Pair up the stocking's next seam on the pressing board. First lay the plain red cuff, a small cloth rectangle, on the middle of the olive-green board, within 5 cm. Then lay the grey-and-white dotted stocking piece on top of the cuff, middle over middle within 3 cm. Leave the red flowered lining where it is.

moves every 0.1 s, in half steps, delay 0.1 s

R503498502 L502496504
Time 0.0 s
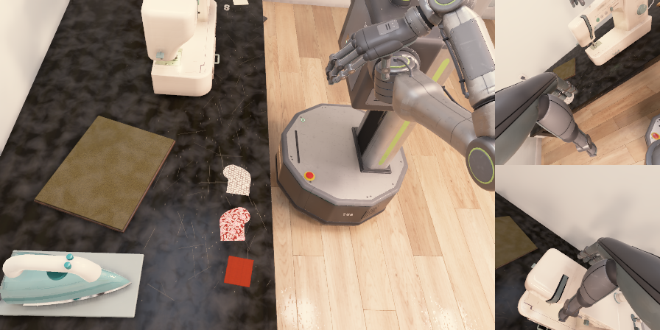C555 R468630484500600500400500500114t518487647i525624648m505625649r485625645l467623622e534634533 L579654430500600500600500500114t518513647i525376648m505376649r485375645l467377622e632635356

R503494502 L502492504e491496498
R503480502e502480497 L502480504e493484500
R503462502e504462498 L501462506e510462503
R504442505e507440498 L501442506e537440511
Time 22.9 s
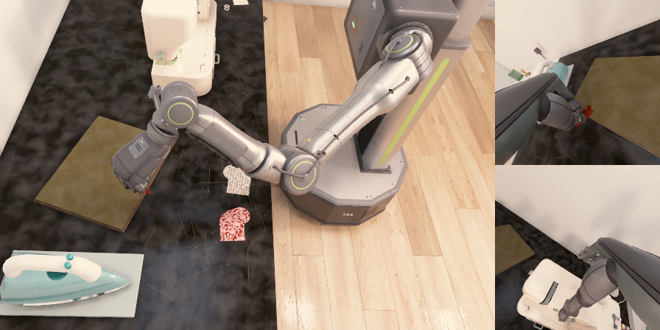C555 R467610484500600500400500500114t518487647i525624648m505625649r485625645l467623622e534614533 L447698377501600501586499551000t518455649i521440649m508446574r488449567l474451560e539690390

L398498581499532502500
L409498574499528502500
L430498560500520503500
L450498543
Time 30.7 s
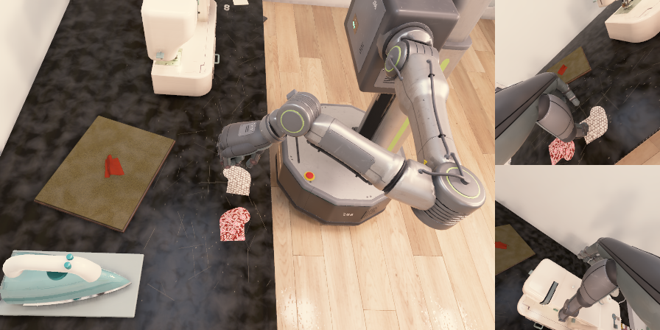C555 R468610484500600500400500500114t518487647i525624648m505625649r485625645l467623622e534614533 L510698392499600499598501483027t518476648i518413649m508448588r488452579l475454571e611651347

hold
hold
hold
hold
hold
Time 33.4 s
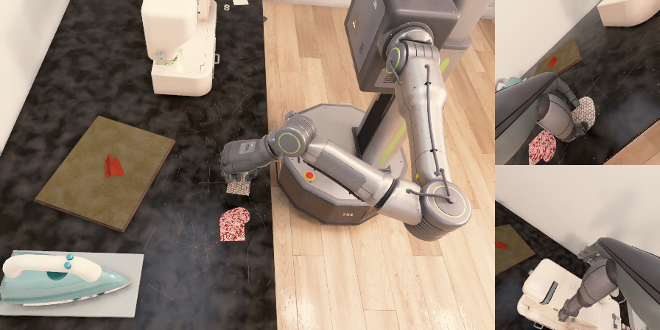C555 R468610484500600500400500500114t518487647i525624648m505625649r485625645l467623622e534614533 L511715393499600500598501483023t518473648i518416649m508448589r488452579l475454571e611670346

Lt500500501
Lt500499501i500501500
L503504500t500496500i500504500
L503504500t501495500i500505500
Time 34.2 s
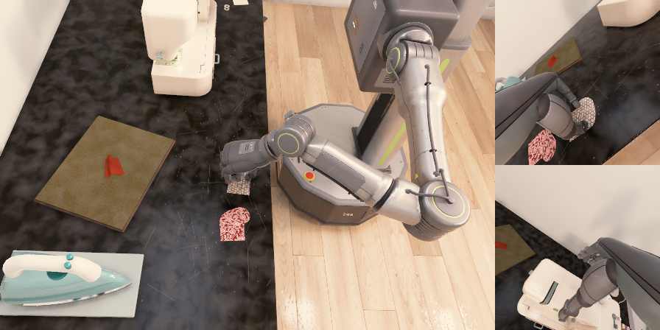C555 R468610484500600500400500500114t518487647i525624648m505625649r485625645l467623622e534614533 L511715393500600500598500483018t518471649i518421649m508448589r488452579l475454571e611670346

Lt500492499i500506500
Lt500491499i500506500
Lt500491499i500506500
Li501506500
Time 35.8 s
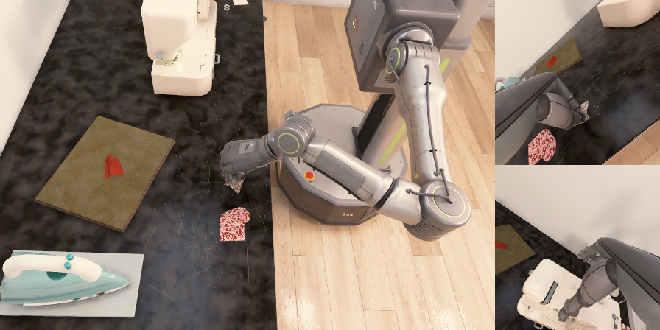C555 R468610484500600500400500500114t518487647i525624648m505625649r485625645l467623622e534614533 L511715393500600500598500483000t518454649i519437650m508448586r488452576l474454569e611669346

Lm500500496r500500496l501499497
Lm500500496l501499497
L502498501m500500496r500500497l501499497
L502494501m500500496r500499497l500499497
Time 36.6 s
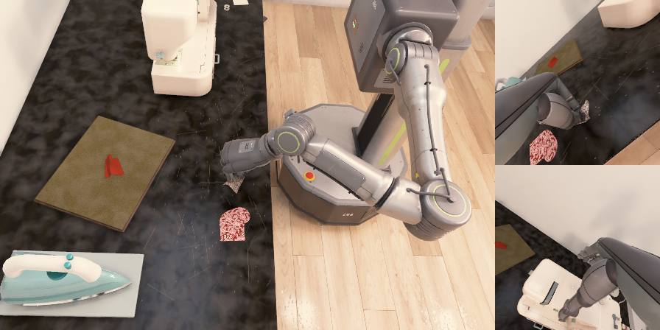C555 R467610484500600500400500500114t518487647i525624648m505625649r485625645l467623622e534614533 L511712393500600500598500483000t518454649i520438650m508448576r488451569l475451562e611666346

L484428501499496502500m500498499r499499498
L464428501500494500500m500499499r500498499
L446436502500492500500r500498499
L432452504500490500500
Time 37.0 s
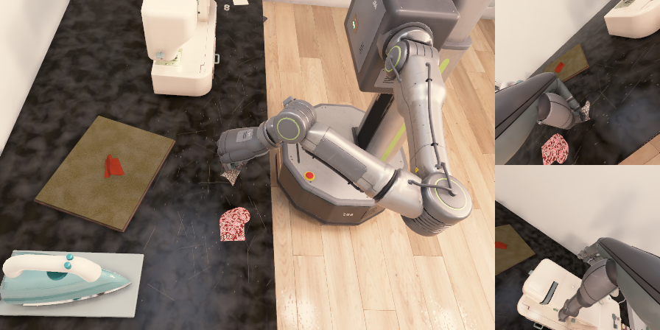C555 R468610484500600500400500500114t518487647i525624648m505625649r485625645l467623622e534614533 L506701393499600500599501485000t518454649i520438650m508446575r488449567l474451561e605666347

L428468506
L445482506498494499500
hold
L488496503
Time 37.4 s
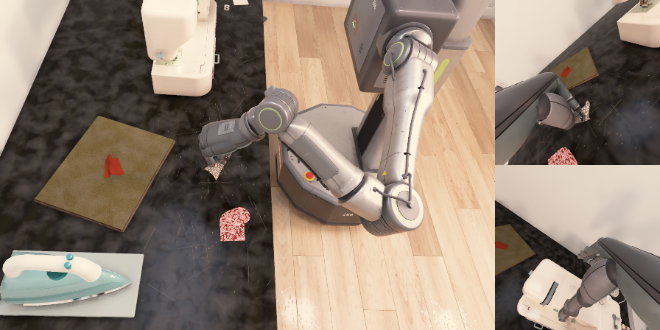C555 R467610484500600500400500500114t518487647i525624648m505625649r485625645l467623622e534614533 L497698393500600500599500489000t518454649i520438650m508446575r488449567l474451561e590679352

hold
hold
hold
hold
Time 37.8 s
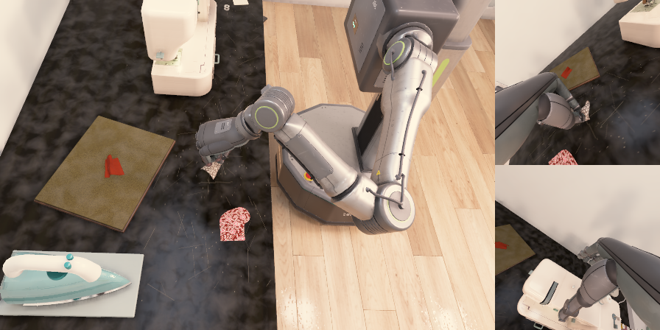C555 R468610484500600500400500500114t518487647i525624648m505625649r485625645l467623622e534614533 L496698393500600500599500489000t518454649i520438650m508446575r488449567l474451561e589680352

hold
L480496500499494502500
L454498501499486502500
L416498502500480500500
L388498505500476500500
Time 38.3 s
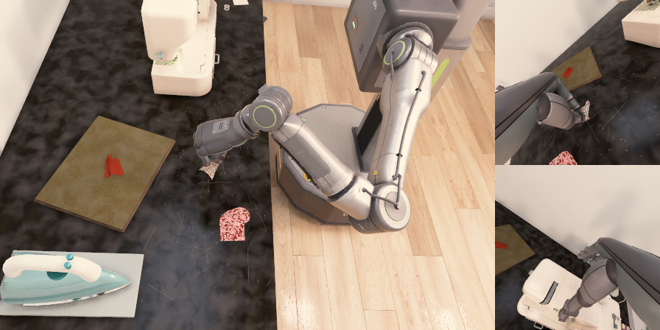C555 R468610484500600500400500500114t518487647i525624648m505625649r485625645l467623622e534614533 L492697393499600500600501493000t518454649i520438650m508446575r488449567l474451561e582686356

L366496508500474500500
L356494511499472502500
L350494512497472500500
L349494511497470500500
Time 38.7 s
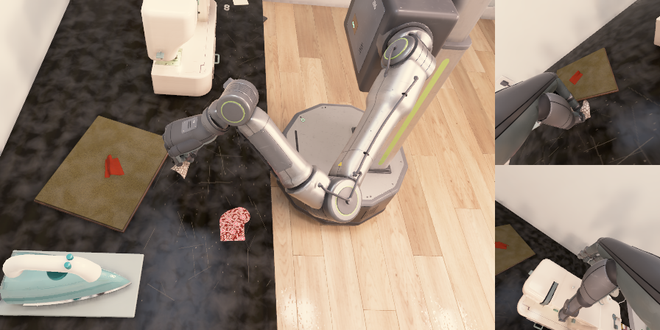C555 R467610484500600500400500500114t518487647i525624648m505625649r485625645l467623622e534614533 L472697393500600501600500507000t517454649i520438650m508446575r488449567l474451561e558695373

L347492510497470500500
L347492510497470500500
L354492510496474502500
L368494508496476502500
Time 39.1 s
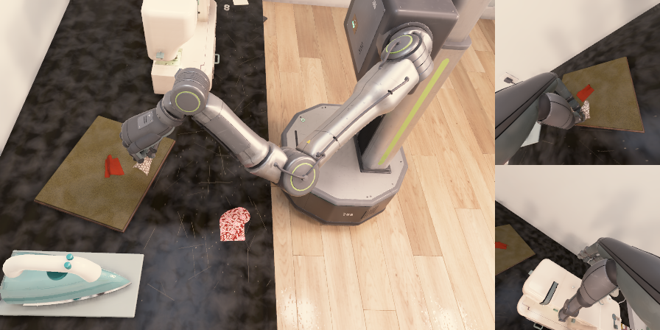C555 R467610484500600500400500500114t518487647i525624648m505625649r485625645l467623622e534614533 L447697394501600501597499523000t518454649i520438650m508446575r488449567l474451561e538692392

L396496509496482502500
L424498508495488504500
L455498506
hold
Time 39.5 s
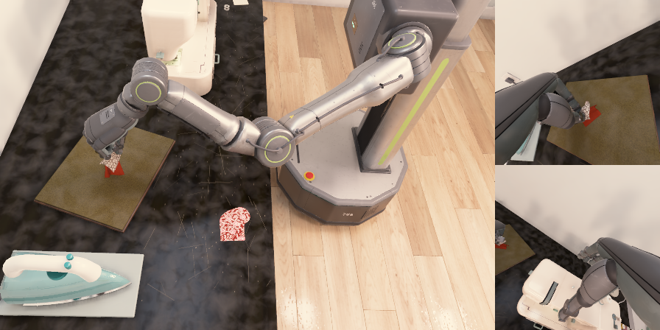C555 R467610484500600500400500500114t518487647i525624648m505625649r485625645l467623622e534614533 L431696395501600500595499532000t517454649i520438650m508446575r488449567l474451561e528685404

L493496500498498503500
hold
hold
hold
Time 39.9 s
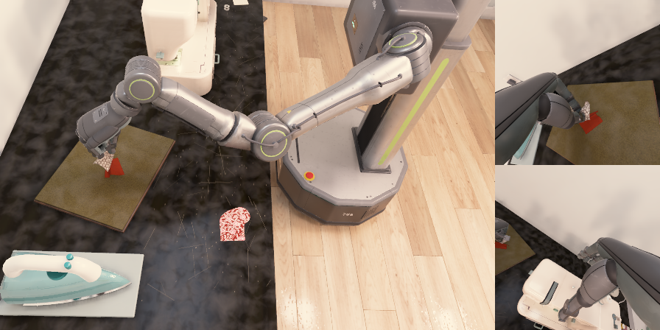C555 R467610484500600500400500500114t518487647i525624648m505625649r485625645l467623622e534614533 L429696395500600499595501533000t517454649i520438650m508446575r488449567l474451561e527685404

hold
L503498502
L503504502
L502516501
L500532503
L500544503500502500500
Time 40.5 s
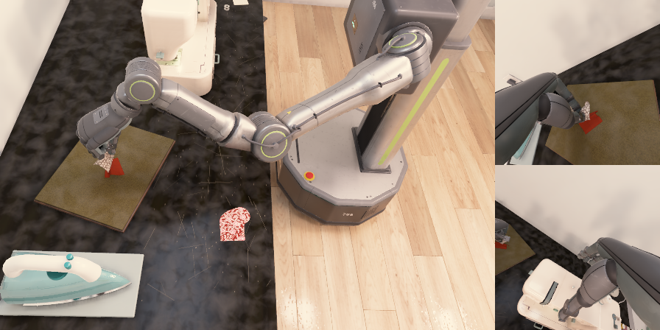C555 R468610484500600500400500500114t518487647i525624648m505625649r485625645l467623622e534614533 L429699395500600499595501533000t517454649i520438650m508446575r488449567l474451561e528687404

L501550506
L501548506
L501546506
L499538504502502501500
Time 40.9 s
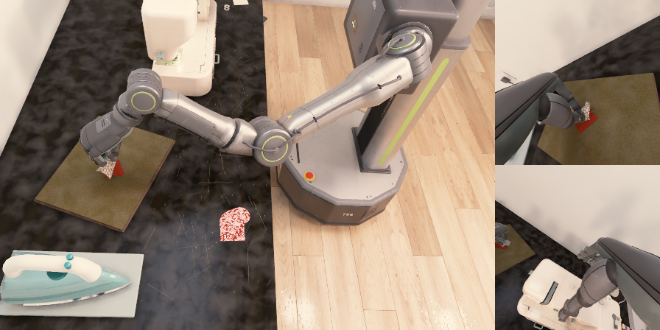C555 R467610484500600500400500500114t518487647i525624648m505625649r485625645l467623622e534614533 L429707395500600499595500532000t517454649i520438650m508446575r488449567l474451561e530692404

L500530503
L500522503
L500514503
hold
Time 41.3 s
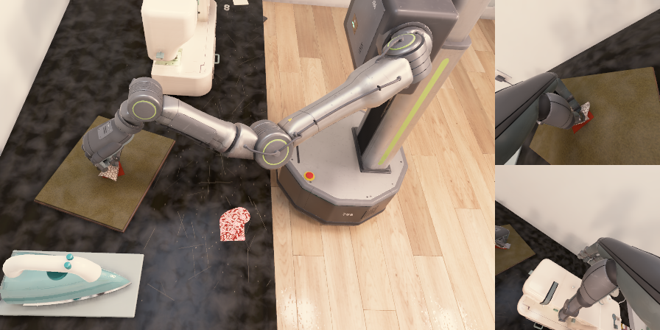C555 R468610484500600500400500500114t518487647i525624648m505625649r485625645l467623622e534614533 L428711396499600500595501531000t517454649i520438650m508446575r488449567l474451561e530694405

L503502502
hold
hold
hold
hold
L502498501
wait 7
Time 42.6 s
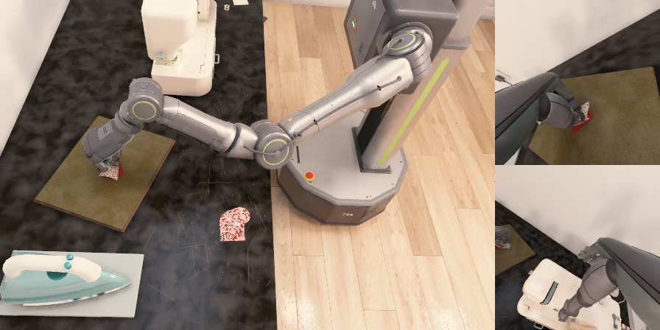C555 R468610484500600500400500500114t518487647i525624648m505625649r485625645l467623622e534614533 L428711396500600500595500531000t517454649i520438650m508446575r488449567l474451561e530694405

Lt502476491i504523491
Lt502488495i502511496m500501503r500501502l501501502
Lt501507498i499486501m500502509r500502507l501502507
Lt500519499i498478500m500500509r500501507l501502506
L503496502t500522500i498475499m500500507r500501505
Lt499516500i498478498m499499504r500500502l500500502
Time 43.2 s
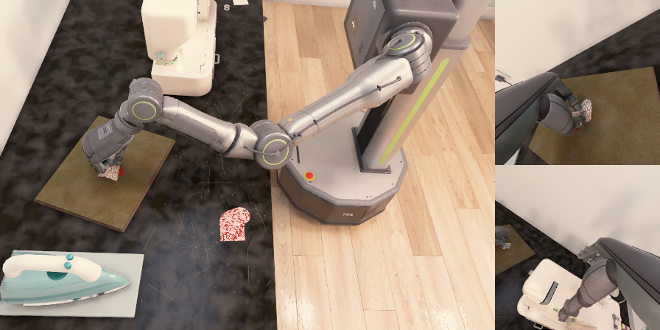C555 R467610484500600500400500500114t518487647i525624648m505625649r485625645l467623622e534614533 L428711396499600500595500531018t518469648i519420649m508447584r488451574l475453567e530694405

Lt500505500i499486498r500500502l500500502
Li500498500m500500502r500500502
L502494501i500505501m500501503r500500502l500500502
L502488501m500501502r500500502
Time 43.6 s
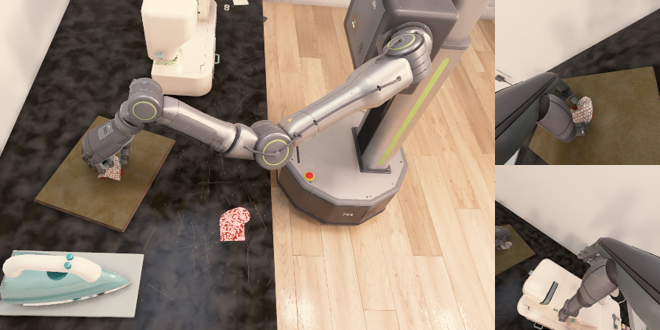C555 R467610484500600500400500500114t518487647i525624648m505625649r485625645l467623622e534614533 L428711396500600500595500531027t518474648i518410649m507448587r488451576l474453569e530694405

L502478501r500501502
L503462502498500499500l501501501
L502448504r500501501
L502444504500502497500
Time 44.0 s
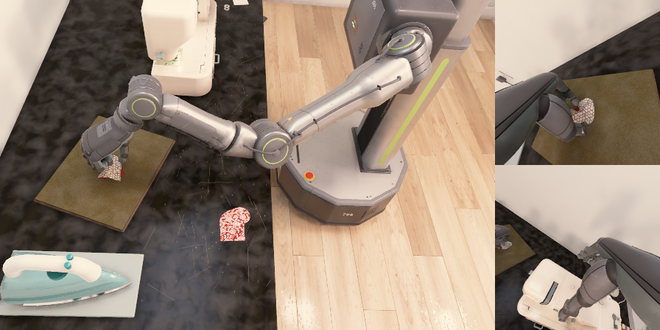C555 R467610484500600500400500500114t518487647i525624648m505625649r485625645l467623622e534614533 L428707396500600500595500531026t518474648i518413649m507448588r488452578l475454571e529692405

L502452501
L502466501
L502482501500500500500
hold
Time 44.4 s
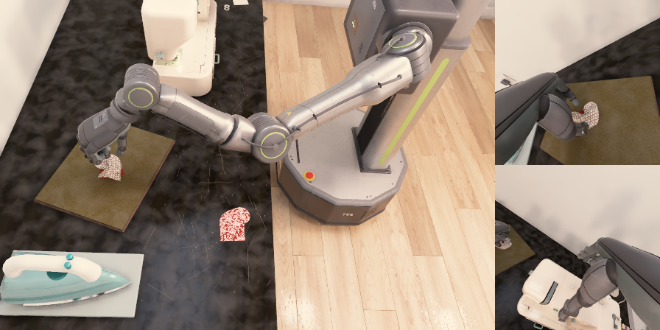C555 R467610484500600500400500500114t518487647i525624648m505625649r485625645l467623622e534614533 L428701396501600500595499530025t518474648i518413649m507448588r488452578l475454571e528687405

hold
L503496502
hold
L506498499
L515500494
L525504484
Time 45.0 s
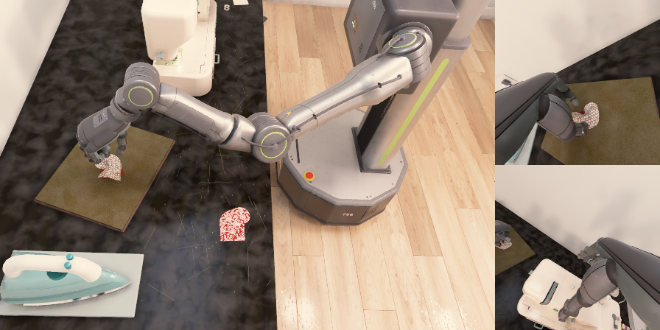C555 R467610484500600500400500500114t518487647i525624648m505625649r485625645l467623622e534614533 L428701396501600500595500531025t518474648i518413649m507448588r488452578l475454571e528688404

L533518477
L534530475
L525542484
L515544494
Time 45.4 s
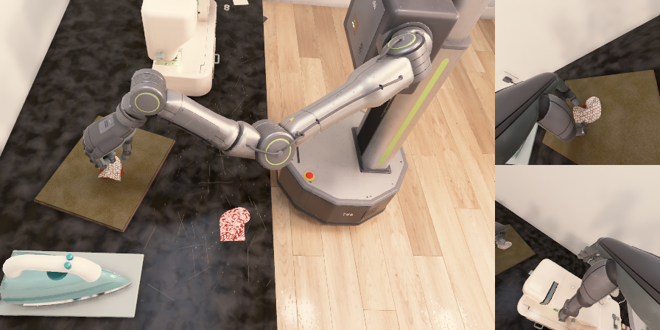C555 R468610484500600500400500500114t518487647i525624648m505625649r485625645l467623622e534614533 L433704392500600500595500531025t518474648i518413649m507448588r488452578l475454571e532692400

L508538499
L506530502
L504516501
hold
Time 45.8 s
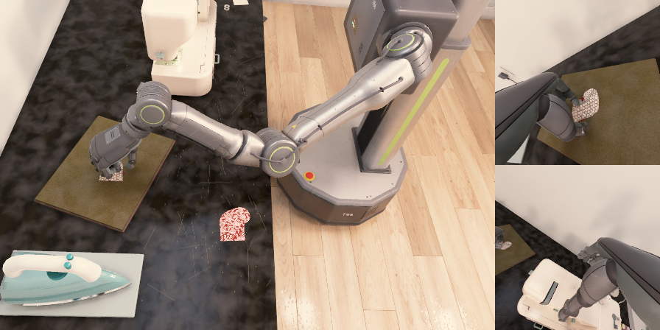C555 R467610484500600500400500500114t518487647i525624648m505625649r485625645l467623622e534614533 L434711391501600500595500530025t518474648i518413649m507448588r488452578l475454571e534696399

hold
hold
L503498502499500502500
hold
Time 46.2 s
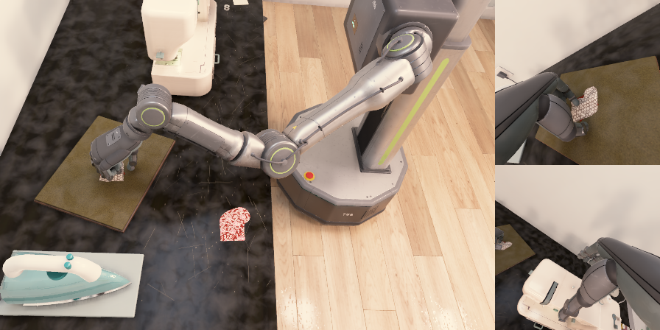C555 R467610484500600500400500500114t518487647i525624648m505625649r485625645l467623622e534614533 L434711391500600500595500531025t518474648i518413649m507448588r488452578l475454571e534696399

hold
hold
L502484501i500501500
L502468501
L502444501
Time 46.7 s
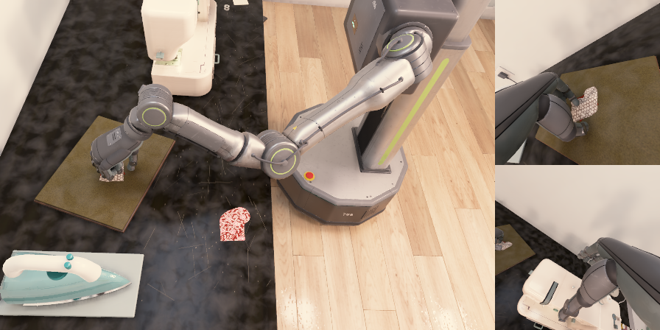C555 R467610484500600500400500500114t518487647i525624648m505625649r485625645l467623622e534614533 L434711391500600499595500531025t518474648i518413649m507448588r488452578l475454571e534696399

L505422504
L516400505
L532386507
L547390508502500501500
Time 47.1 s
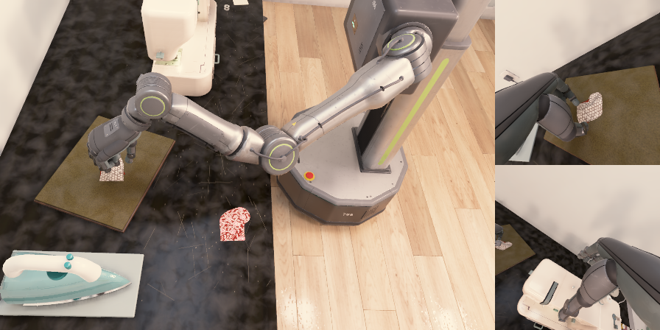C555 R467610484500600500400500500114t518487647i525624648m505625649r485625645l467623622e534614533 L435699392500600499595500531025t518474648i518414649m507448588r488452578l475454571e532689398

L556404512
L552426511
L542446511
L527466508
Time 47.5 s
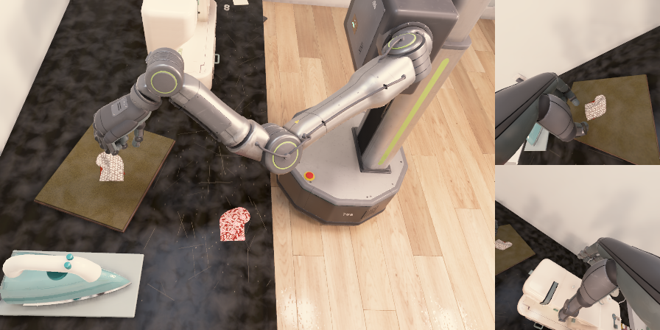C555 R468610484500600500400500500114t518487647i525624648m505625649r485625645l467623622e534614533 L443685393499600500595501531025t518474648i518414649m507448588r488452578l475454571e534685394

L515482506
hold
hold
hold
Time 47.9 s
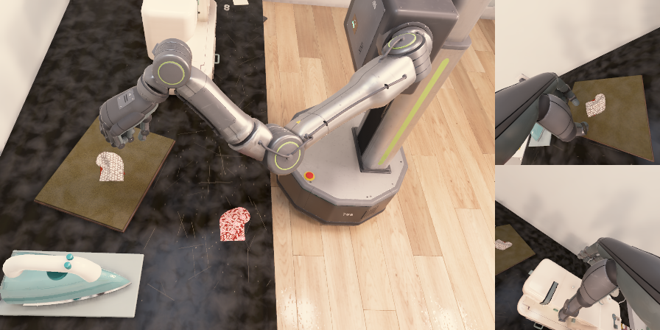C555 R467610484500600500400500500114t518487647i525624648m505625649r485625645l467623622e534614533 L445682394499600500595501531025t518474648i518414649m507448588r488452578l475454571e534684393

hold
hold
hold
L500496503
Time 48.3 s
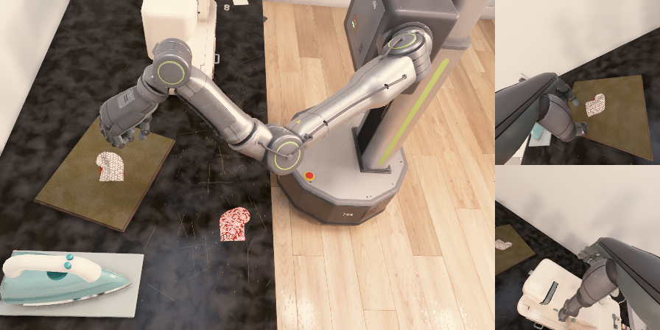C555 R467610484500600500400500500114t518487647i525624648m505625649r485625645l467623622e534614533 L445682394499600500595501530025t518474648i518414649m507448588r488452578l475454571e534684393

hold
hold
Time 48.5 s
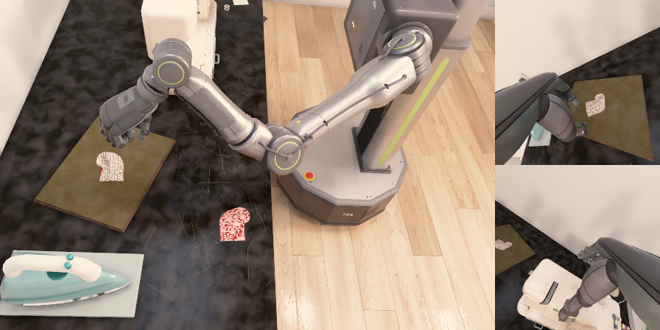C555 R467610484500600500400500500114t518487647i525624648m505625649r485625645l467623622e534614533 L445682394499600500595501530025t518474648i518414649m507448588r488452578l475454571e534684394

hold
hold
hold
hold
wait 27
done
